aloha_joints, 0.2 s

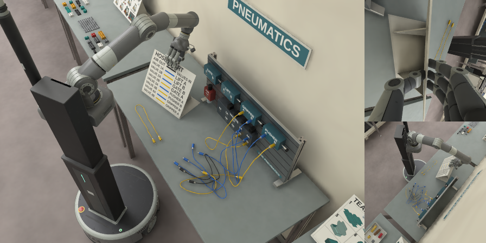R joints 31 61 23 61 -55 113 152, 599 -196 247, -48 16 -86, -82 27 51, 0, tips 0 -9 174, 30 11 177, 0 11 177, -30 11 178. Torso joints 953. Base. Camera -719 -960 1515, 57 31 -76, 46 -89 -2
[0.544, 1.065, 0.407, 1.058, -0.963, 1.974, 2.650, 0.00, 0.000, -0.009, 0.174, 0.030, 0.011, 0.177, 0.000, 0.011, 0.177, -0.030, 0.011, 0.178, 0.953, 0.000, 0.000, 0.000]

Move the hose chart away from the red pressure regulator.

[0.541, 1.034, 0.401, 1.064, -0.963, 2.000, 2.633, 0.00, 0.000, 0.020, 0.156, 0.030, -0.007, 0.169, 0.000, -0.005, 0.170, -0.030, -0.006, 0.169, 0.953, 0.000, 0.000, 0.000]
